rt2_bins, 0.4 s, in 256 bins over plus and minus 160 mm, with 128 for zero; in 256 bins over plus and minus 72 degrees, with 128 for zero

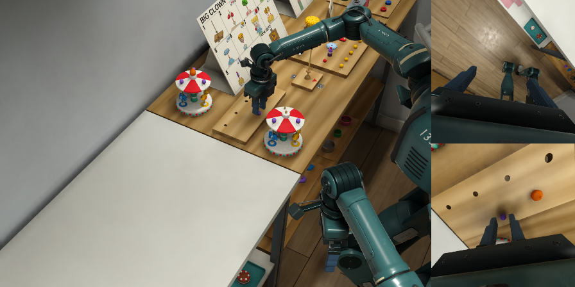R 472 -425 45, 0 0 -100, -63 -77 0, 26. L 340 240 242, 0 0 -100, 0 -100 0, 110. Base. Camera 541 959 1261, 4 -71 -71, -100 -5 -1

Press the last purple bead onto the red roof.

0 128 128 119 128 128 128 195 128 128 128 128 128 128 0 128 128 128
